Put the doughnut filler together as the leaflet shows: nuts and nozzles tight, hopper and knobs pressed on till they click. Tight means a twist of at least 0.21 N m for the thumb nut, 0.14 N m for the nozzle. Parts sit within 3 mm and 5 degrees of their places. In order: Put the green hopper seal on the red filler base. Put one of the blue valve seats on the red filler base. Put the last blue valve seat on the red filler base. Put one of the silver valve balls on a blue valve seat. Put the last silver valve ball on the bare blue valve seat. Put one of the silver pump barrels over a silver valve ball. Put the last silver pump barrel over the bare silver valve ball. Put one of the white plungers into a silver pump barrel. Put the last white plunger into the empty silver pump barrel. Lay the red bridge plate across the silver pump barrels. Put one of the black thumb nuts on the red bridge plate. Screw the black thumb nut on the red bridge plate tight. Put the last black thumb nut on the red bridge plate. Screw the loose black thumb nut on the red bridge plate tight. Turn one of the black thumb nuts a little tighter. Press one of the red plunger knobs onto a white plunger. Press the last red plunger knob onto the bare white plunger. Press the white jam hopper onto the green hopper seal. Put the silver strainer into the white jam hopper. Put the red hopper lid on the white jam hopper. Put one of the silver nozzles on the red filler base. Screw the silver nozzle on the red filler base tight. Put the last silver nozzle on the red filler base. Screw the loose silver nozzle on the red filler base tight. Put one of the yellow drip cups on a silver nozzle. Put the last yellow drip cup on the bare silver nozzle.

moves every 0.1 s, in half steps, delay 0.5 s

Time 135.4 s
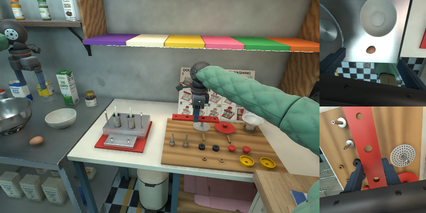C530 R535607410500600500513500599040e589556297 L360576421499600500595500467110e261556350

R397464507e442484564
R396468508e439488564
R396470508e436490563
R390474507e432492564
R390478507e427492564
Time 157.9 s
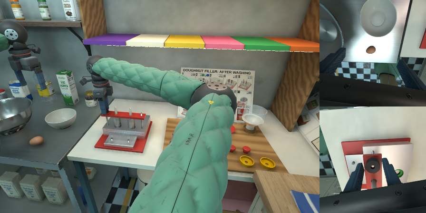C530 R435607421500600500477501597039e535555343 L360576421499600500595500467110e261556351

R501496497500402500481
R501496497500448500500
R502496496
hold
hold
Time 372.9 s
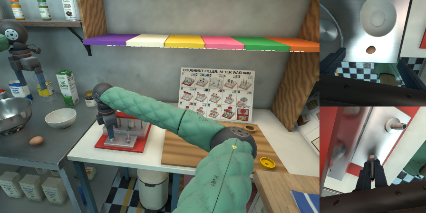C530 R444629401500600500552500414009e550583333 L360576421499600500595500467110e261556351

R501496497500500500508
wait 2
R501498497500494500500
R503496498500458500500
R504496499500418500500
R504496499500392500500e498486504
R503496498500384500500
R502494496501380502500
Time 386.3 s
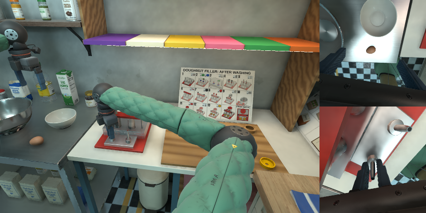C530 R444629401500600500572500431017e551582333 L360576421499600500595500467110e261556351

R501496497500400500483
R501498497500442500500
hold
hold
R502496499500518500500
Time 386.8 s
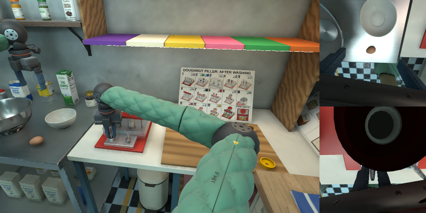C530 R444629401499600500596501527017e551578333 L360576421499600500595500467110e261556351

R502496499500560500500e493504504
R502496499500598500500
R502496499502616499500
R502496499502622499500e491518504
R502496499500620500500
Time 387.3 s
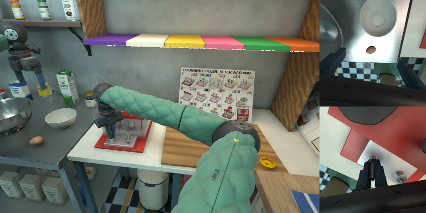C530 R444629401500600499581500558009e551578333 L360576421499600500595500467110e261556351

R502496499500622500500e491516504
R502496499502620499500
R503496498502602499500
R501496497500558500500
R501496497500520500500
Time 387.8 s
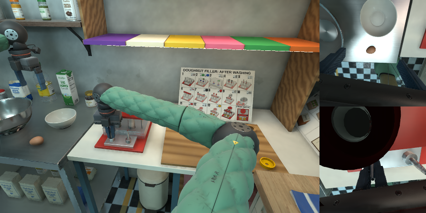C530 R444629401500600500597500475009e551581333 L360576421499600500595500467110e261556351

hold
hold
R501496497500500500525
hold
hold
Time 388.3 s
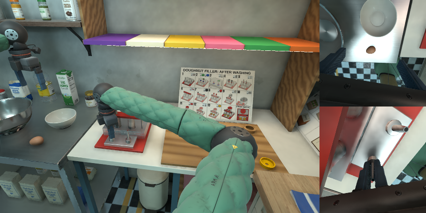C530 R444629401500600500551500414009e550583333 L360576421499600500595500467110e261556351

hold
hold
hold
R501498497500484500500
R499498496500444500500e494492506
R499500496501408502500
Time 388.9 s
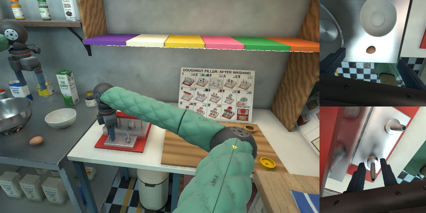C530 R444629401500600500551500414034e550583333 L360576421499600500595500467110e261556351

R502504496501392502500
R502506496500390500500e495494503
R501508494500390500500
R501508494500388500500
R504508495500388500500e495500503
R505504497500404500478e495496503
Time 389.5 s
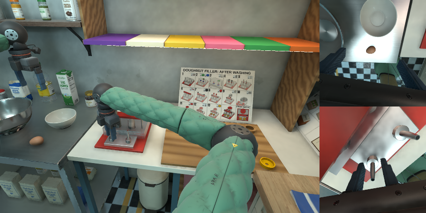C530 R444630401500600500583500444034e551582333 L360576421499600500595500467110e261557351

R503500498500446500500
hold
hold
hold
hold
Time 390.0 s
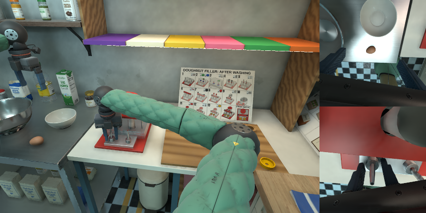C530 R444632400500600500593500537034e552579333 L360576421499600500595500467110e261556351

R501498497502524499500
R501498497502550499500
R501498497500564500500e492508505
R501498497500562500500
R501496497500488500500
hold
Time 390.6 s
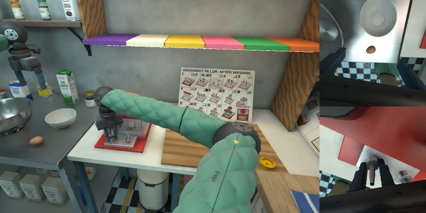C530 R444632400500600499587501550025e551579333 L360576421499600500595500467110e261556351

hold
hold
hold
R501498497502526499500
R501498497502548499500
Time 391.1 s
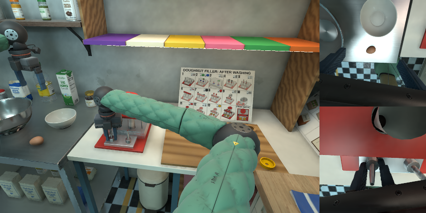C530 R444632400500600500596500528025e551580333 L360576421499600500595500467110e261556351

R501498497501542502500
hold
R501498497500504500500
hold
R502498499500504500500
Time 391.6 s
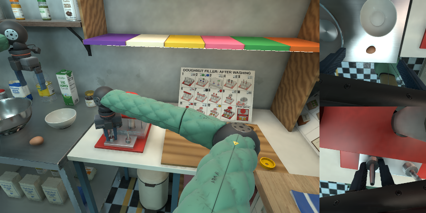C530 R444632400500600500599500515025e551580333 L360576421499600500595500467110e261556351

R502498499500516500500
R501498497500528500500
R501498497500522500500
R501498497500510500500
hold
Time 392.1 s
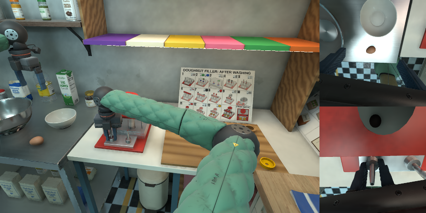C530 R444633400500600500600500506024e551581333 L360576421499600500595500467110e261556351

hold
R502498496502500499514
R502498496502500499511
R502498496500502500500
hold
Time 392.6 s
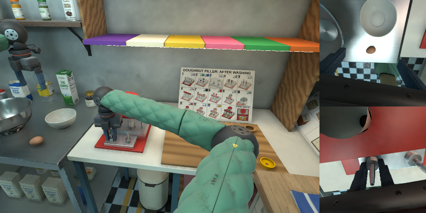C530 R444633400500600500600500493024e551582333 L360576421499600500595500467110e261556351

R502496499
hold
hold
hold
R501486497
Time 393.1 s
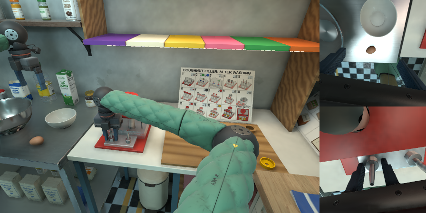C530 R444633400500600500600500493035e551582333 L360576421499600500595500467110e261556351

R501472497
R501452497
R501436497
R508424497e497460507
R520420494e504462499
R552428488e528470481
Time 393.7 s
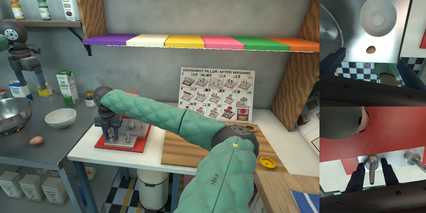C530 R444630400500600500600500493035e551581333 L360576421499600500595500467110e261556351

R584448479500500500505e552478463
R608466475500502500500
R617474474500502500509
R615482475
R614488473500502500505
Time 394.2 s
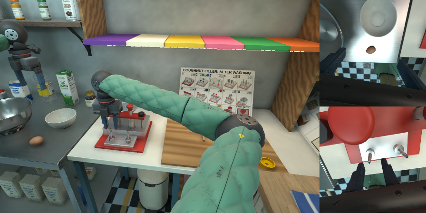C530 R448613400500600500600500493035e555571331 L360576421500600500595500467110e261555351

R614492473e563500432
R617494474500502500504e561500429
R617498474e555502431
R617502474499502498505e551508431
R620504475e550508427
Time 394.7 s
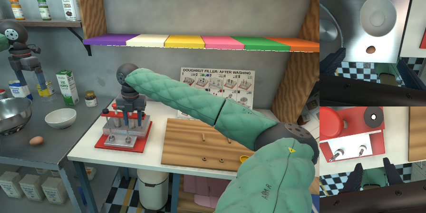C530 R477607394500600501600500491049e575570314 L360576421499600500595500467110e261556351

R620502475500502500504e546504427
R615504475e541500430
R617506474500502500505
R617508474
R615510475
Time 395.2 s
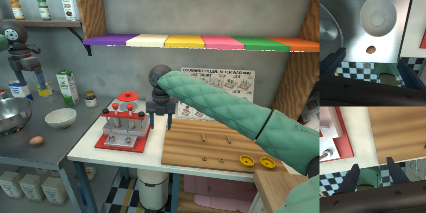C530 R507607388500600501600500490058e591569294 L360576421499600500595500467110e261556350

R620514475500502500500
R617514474e523502437
R616516472
R613518472499502498504
R613526472
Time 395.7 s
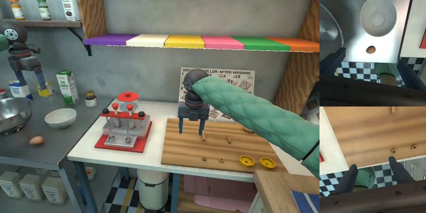C530 R536610382500600501599500489067e601570273 L360576421499600500595500467110e261557350

R610528474
R605532477502502499500e510506460
R591536479502502499497
R570536483
R552536488
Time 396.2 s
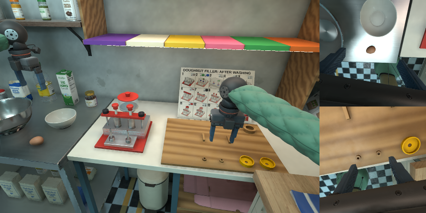C530 R566615376500600500599500488068e607571256 L360576421499600500595501467110e261556350

R526530492
R511524495
R503510498
hold
R499496498
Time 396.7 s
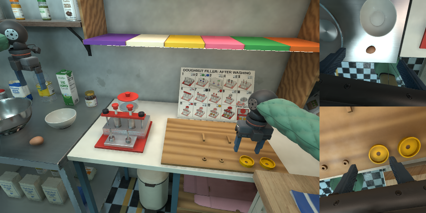C530 R587625371500600500599500487068e609573246 L360576421499600500595501467110e261556350

hold
hold
hold
R499498498
R497498499
hold
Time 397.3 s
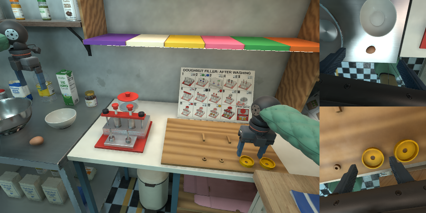C530 R589628371500600500599500487068e610574245 L360576421499600500595501467110e261556350

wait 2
R501508497
R501518497
R502528496
R501532497
R501530497
R499520498
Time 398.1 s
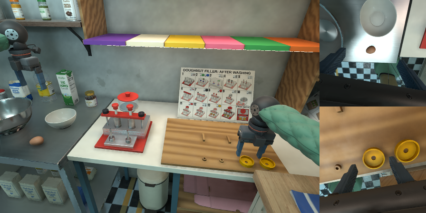C530 R588629371500600500599500487068e609574245 L360576421499600500595501467110e261556350

R499508498
hold
hold
R501496497500502500478
hold
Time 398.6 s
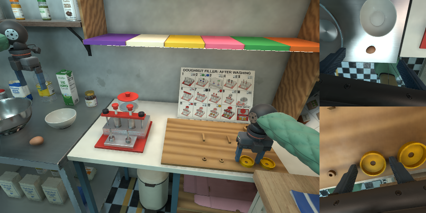C530 R589636371500600500599500487068e609577245 L361576421499600500595501467110e261556350

R499498498500500500500
R499498498
hold
R499498498500500500492
hold
hold
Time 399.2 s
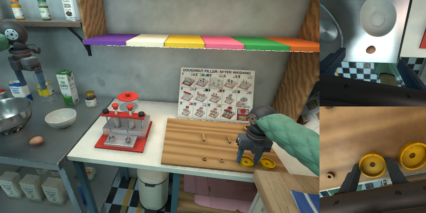C530 R589637371500600500599500486053e609577245 L360576421499600500595501467110e261556350

R502486499e498492516
R497472499
R485454503
R466446506
R440442511
R420444516
R403450520
R399456521e486490562
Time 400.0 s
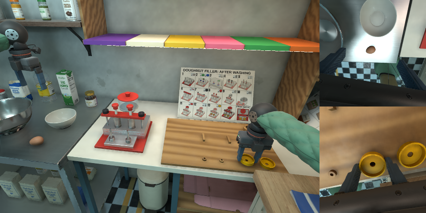C530 R588632371500600500599500486053e609575246 L361576421499600500595501467110e261556350

R393460519
R396460520
R396466520
R396468520
R396472520e471498576
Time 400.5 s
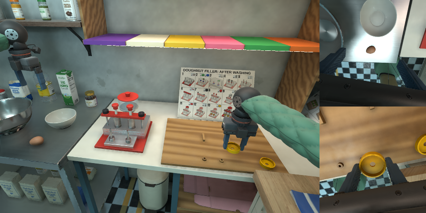C530 R567620376500600500599500486053e607572255 L360576421499600500595501467110e261556351

R392474521e467494581
R393476522e464496581
R391478523e459502584
R393478522e456496583
R392484521
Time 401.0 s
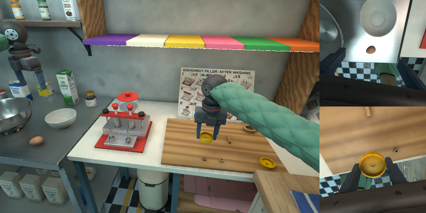C530 R540611382500600500599500486053e602571272 L360576421499600500595501467110e261556350

R393486519
R392484521
R393490520e443500580
R394494521e437500582
R392500521e433504580 Le508502509
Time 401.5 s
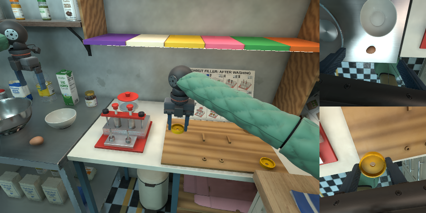C530 R512607388500600500599500486053e593569291 L360577421499600500595500467110e261556350

R397504522e432508575
R403508520e432506571
R416520514 Le508502509
R437524510
R455526508
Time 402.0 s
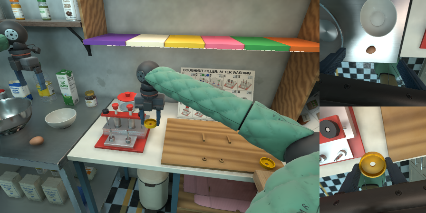C530 R484606394501600500599499486053e578568311 L360577421499600500595500467110e261557351

R477532501
R493522500
R501512497
hold
hold
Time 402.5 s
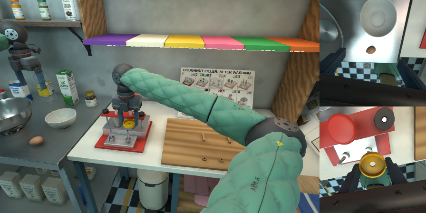C530 R465611398500600500599500486053e566570323 L360576421499600500595500467110e261556351

hold
hold
hold
R503496498
hold
R502496496
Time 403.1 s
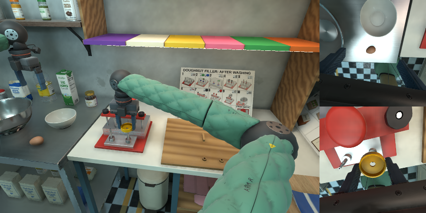C530 R463614398500600500599500486053e565572323 L360576421499600500595500467110e261556350

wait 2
R501498497
R501502497
R501512497
R501524497
R501534497
R501538497
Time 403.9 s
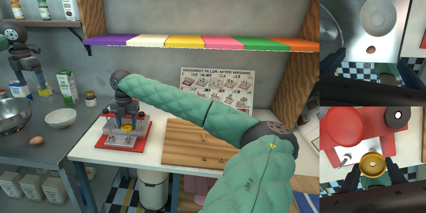C530 R464614398500600500599500486053e565572323 L360576421499600500595500467110e261556351

R501542497
R501540497
R502532496
R501522497
R502508499
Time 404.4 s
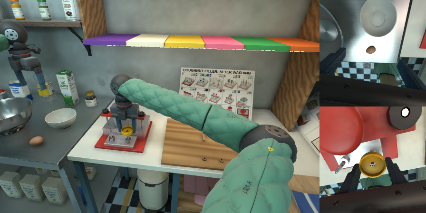C530 R464621398500600500599500486053e565576323 L360576421499600500595500467110e261556351

hold
hold
hold
R501498497500500500514
R501498497500500500512
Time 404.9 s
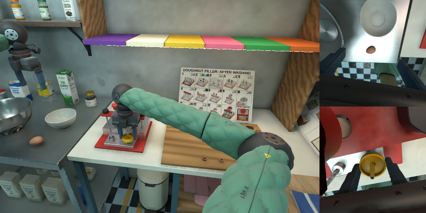C530 R464629398500600500599500486053e565580322 L360576421499600500595500467110e261556351

hold
hold
hold
hold
hold
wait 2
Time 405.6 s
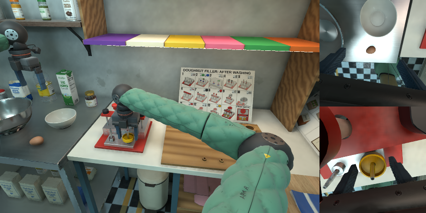C530 R464629398500600500599500486067e565580322 L360576421499600500595500467110e261556351

R501486497
R502472496
R509450496
R520434494
R543426489e524468482
R567428482e539466468
R589438480e550472453
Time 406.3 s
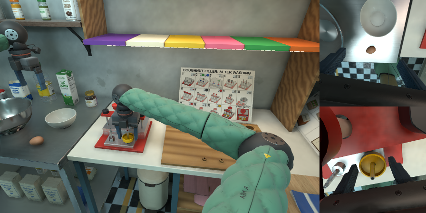C530 R464628398500600500599500486065e565579322 L360576421499600500595500467110e261556351

R603452475e555482445 Le509508511
R609460477e554486441
R608474475e554496436
R605480477500500500500e549498437
R611488476500500500504e549498432
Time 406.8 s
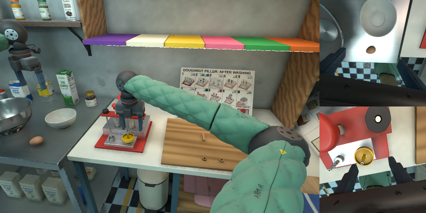C530 R474612396500600500599500486065e574571315 L360576421499600500595500467110e261555350

R611492476
R611492476
R611500476500500500497
R612500474
R612502474e532500436
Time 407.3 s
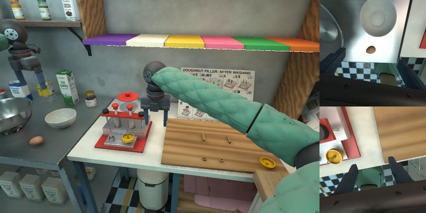C530 R501605390500600501599500486065e589568297 L360576421499600500595500467110e261556350

R608506475e527500442
R611508476e523504444
R612510474e522506443
R611514473e518508447
R613516472499500498505e517510449
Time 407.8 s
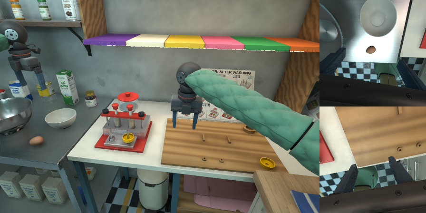C530 R530604385499600500599501486066e600568278 L360576421499600500595500467110e261556350

R610516474e514504452
R610522474e512506456
R611522476500502500497e510510457
R606524476e508510464
R606530476e506510472
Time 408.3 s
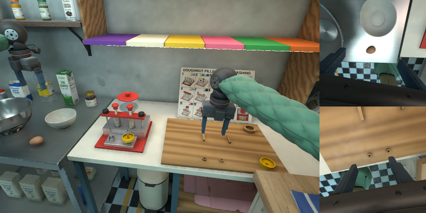C530 R558607379499600500599501486066e606568261 L360576421499600500595500467110e261555350

R605536477502500499500e505508475
R591538479
R581536481
R563538483
R543534489
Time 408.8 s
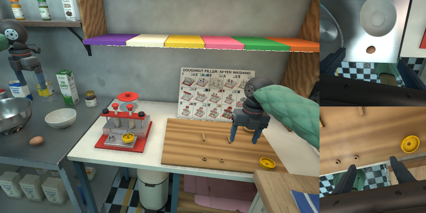C530 R586614373499600500599501486068e609569248 L360576421499600500595501467110e261555350

R524528494
R509520496
hold
R499500498
hold
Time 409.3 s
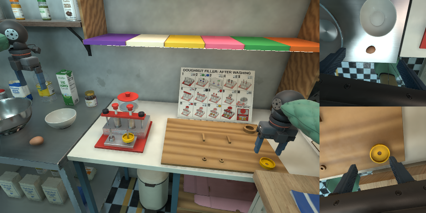C530 R607624369499600500599501486068e610572241 L361576421499600500595501467110e261556350

hold
hold
hold
R496496501
hold
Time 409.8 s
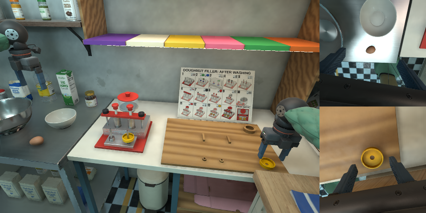C530 R609628368500600500599500486068e610573241 L361576421499600500595501467110e261556351

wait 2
R499506498
R499518498
R499528498
R499532498
R499528498
R499520498
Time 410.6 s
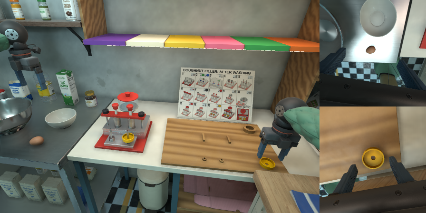C530 R609628369500600500599500486068e610573241 L361576421499600500595501467110e261556351

R499508498
hold
hold
R498496497500500500478
hold
